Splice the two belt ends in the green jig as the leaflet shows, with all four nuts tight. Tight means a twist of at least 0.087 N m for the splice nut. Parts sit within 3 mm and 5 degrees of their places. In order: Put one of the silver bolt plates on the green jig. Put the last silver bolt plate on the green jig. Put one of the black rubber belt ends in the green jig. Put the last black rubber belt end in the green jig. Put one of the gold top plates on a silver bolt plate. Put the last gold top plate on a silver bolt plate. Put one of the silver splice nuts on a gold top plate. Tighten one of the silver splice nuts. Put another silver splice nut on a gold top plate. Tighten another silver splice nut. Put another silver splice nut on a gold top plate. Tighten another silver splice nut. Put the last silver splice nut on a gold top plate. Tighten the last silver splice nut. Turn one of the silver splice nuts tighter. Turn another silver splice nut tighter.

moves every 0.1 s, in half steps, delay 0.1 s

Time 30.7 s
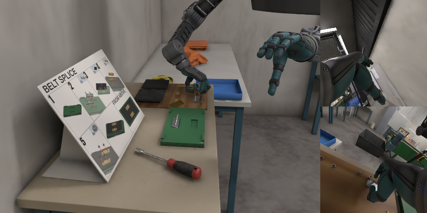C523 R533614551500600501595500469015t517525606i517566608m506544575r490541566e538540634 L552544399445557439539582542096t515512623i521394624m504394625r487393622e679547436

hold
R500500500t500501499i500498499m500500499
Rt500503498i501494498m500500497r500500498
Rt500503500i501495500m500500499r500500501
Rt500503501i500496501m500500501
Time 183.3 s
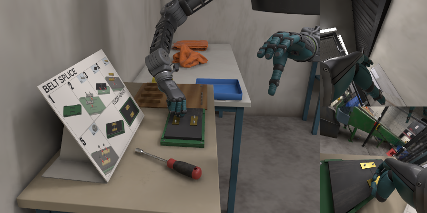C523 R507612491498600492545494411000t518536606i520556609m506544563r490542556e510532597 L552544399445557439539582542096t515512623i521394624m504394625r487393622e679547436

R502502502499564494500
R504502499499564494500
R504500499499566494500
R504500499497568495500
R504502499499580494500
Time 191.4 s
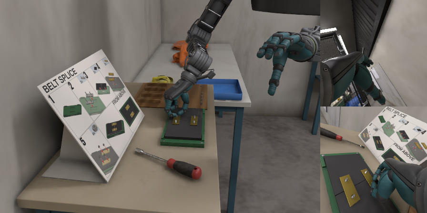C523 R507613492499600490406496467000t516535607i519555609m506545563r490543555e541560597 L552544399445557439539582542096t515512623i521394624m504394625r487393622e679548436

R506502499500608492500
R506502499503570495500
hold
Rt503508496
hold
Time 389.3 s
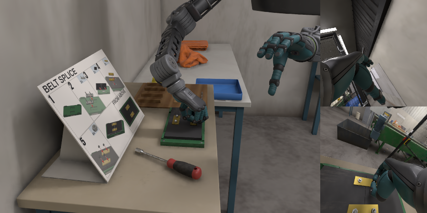C523 R523613478501600508587503451000t518535607i519556608m506545564r490543557e516538567 L552544399445557439539582542096t515512623i521394624m504394625r487393622e679548436

R498502502501552504500
R498502502501552504500
R498502502499552504500e494500542
R496502501499550504500
R496502503501550504500
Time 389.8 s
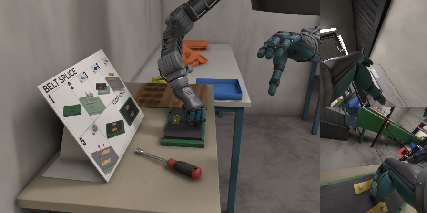C523 R522613478501600508559506419000t517535607i519556608m506545563r490544556e515539579 L552544399445557439539582542096t515512623i521394624m504394625r487393622e679547436

R496502503501550504500
R496502503501540504500
R498502500500522502500
R498502500500508500500
hold
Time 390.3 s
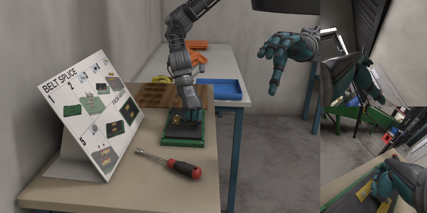C523 R522613478501600508524507403000t516535607i519556608m506545563r490544556e515540584 L552544399445557439539582542096t515512623i521394624m504394625r487393622e679547436

hold
R498502500500520502500
R498502500501540504500
R498500502501552506500
R498500502501554506500
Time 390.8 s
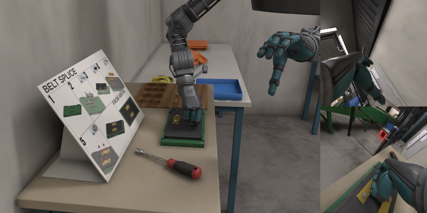C523 R522613478501600508515507401000t516535607i519556608m506545563r490544556e516541586 L552544399445557439539582542096t515512623i521394624m504394625r487393622e679547436

R496502503501554504500
R496500503499550504500
R496500501501532504500
R498500500500514502500
Rt506520486
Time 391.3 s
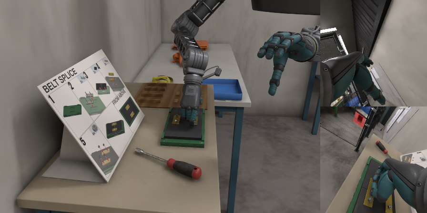C523 R522613478501600507470507405000t515535607i519556608m506545563r490544556e522547588 L552544399445557439539582542096t515512623i521394624m504394625r487393622e679547436

hold
hold
Rt504511494i502490494
Rt499500500i500499500
Rt500498500i500502500
Rt500496500i500505500
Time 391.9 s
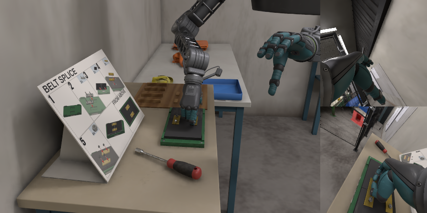C523 R522613478501600507469507405000t515535607i519556608m506545563r490544556e522548588 L552544399445557439539582542096t515512623i521394624m504394625r487393622e679547436

Rt500495501i499505500
Rt501498500i499504500m500499504r500498504
Rt502500499m500499507r500497506
Rm500498507r500497507
Rt501501499m500500506r500499505
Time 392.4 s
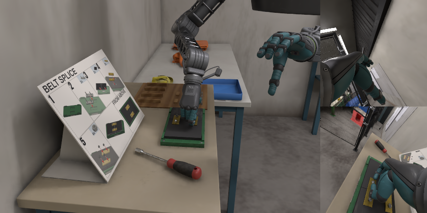C523 R522613478501600507469507405006t516531607i518561608m506544565r490542558e522548588 L552544399445557439539582542096t515512623i521394624m504394625r487393622e679547436

Rm500500504r500500504
hold
Rm500501502
hold
hold
R500492500i500500499
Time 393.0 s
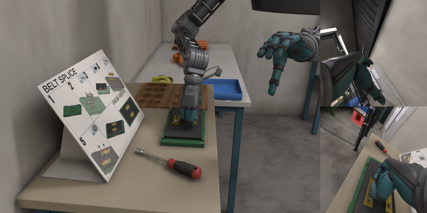C523 R522613478501600507469507405006t517532606i518562608m506544574r490540565e522548588 L552544399445557439539582542096t515512623i521394624m504394625r487393622e679547436

R500484502500496500500r500500501
R501476504500486500500
R501476506498474500500
R502482510496456501500
R503492514496442501500
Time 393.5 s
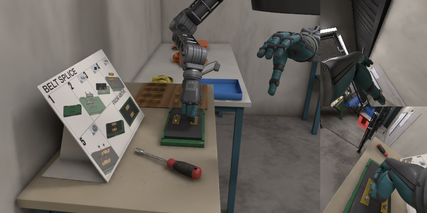C523 R522609479500600507478507403006t517532606i518562608m506544574r490540566e520545589 L552544399445557439539582542096t515512623i521394624m504394625r487393622e679547436

R503496516496432501500
R505500515496428499500
R503502516494426499500
R503502516494426499500
R503500516494426501500
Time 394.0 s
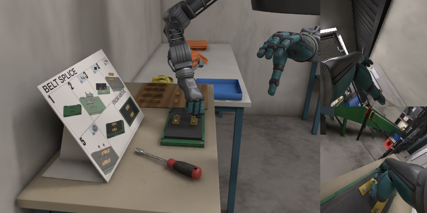C523 R523608483496600501540503408006t517532606i518562608m506544574r490540566e513537591 L552544399445557439539582542096t515512623i521394624m504394625r487393622e679547436

R505500513494424501500
R505500513494424501500
R503502514496426499500
R503504514496428501500e496494458
R502506512496432501500e497492456
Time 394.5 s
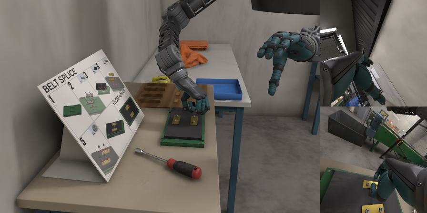C523 R524609486496600494587500450006t517532606i518562608m506544574r490540566e512535585 L552544399445557439539582542096t515512623i521394624m504394625r487393622e679548436

R502512510496444501500
R501518506496460501500
R501522506498478500500
R501518504
R498512500
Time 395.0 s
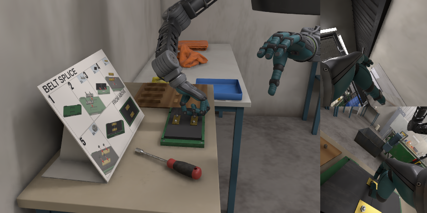C523 R524612488498599490599500485006t517532606i518562608m506544574r490540566e512535576 L552544399445557439539582542096t515512623i521394624m504394625r487393622e679548436

hold
hold
hold
R500498502t501505500i501495500
R503498504
Rt500504500
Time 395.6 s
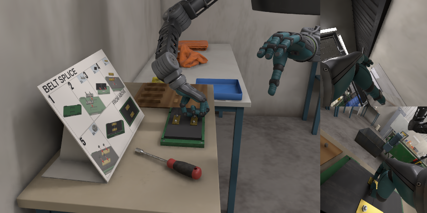C523 R524613488498599490599500485004t517533606i518561608m506544574r490540566e513535576 L552544399445557439539582542096t515512623i521394624m504394625r487393622e679548436

Rt500497500i500495500
hold
Rt500498500i499500500
Rt501507497i501495496m500500499r500500498
Rt502516492i503487491m500500497r500500497
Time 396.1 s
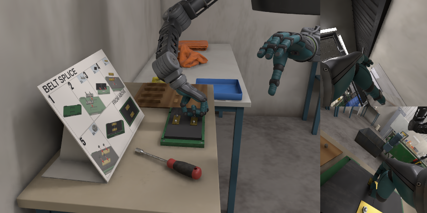C523 R525613488498599490599500485002t517533606i519555608m506544574r490540566e513535576 L552544399445557439539582542096t515512623i521394624m504394625r487393622e679547436

Rt503520488i504483488
Rm500500497r500500497
Ri504482487m500500497r500500497
R500502500m500500497
Ri504481487m500500497r500501497
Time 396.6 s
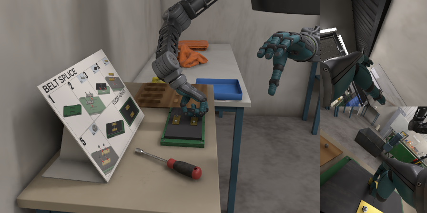C523 R524613488498599490599500485000t518535606i519556608m507544569r490541561e512535576 L552544399445557439539582542096t515512623i521394624m504394625r487393622e679547436

hold
Rm500500497r500501497
hold
Rt502520487m500500497r500501497
R500502500502514498500
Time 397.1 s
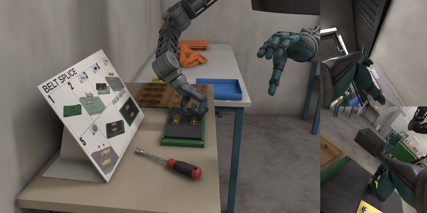C523 R525613488498599490599500485000t518535607i519555608m507544565r490542558e512535576 L552544399445557439539582542096t515512623i521394624m504394625r487393622e679547436

R498502500501538496500
R498502500499560496500m500501499
R498502500499568494500e500504563
R498502498499570494500
R496502499499570494500
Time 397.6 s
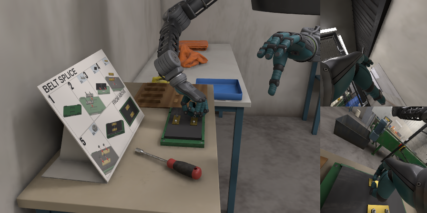C523 R524613488498600490585497448000t516535607i519555608m507545563r490543556e513536585 L552544399445557439539582542096t515512623i521394624m504394625r487393622e679547436

R498502500499570494500
R496502501498570492500
R496502501499566494500
R498502500499560494500
R498502502497554496500
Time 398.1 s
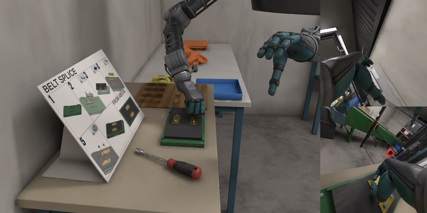C523 R524613488498600491546493412000t516535607i519555609m507545563r490543556e514537598 L552544399445557439539582542096t515512623i521394624m504394625r487393622e679547436

R498502502499550496500
R498502502499550496500
R498502502499550496500
R498502502499550496500
R498502502499550496500
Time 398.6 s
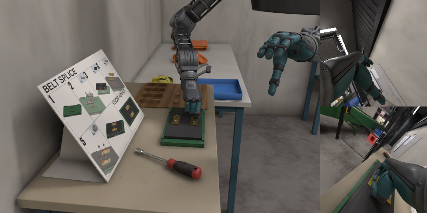C523 R523613488498600490499490400000t516536607i519556609m507545563r490543556e521543605 L552544399445557439539582542096t515512623i521394624m504394625r487393622e679547436

R498502502499550496500t505519488i504481486r500501500
R498502502499552496500
R498502502499542496500
R498502502
hold
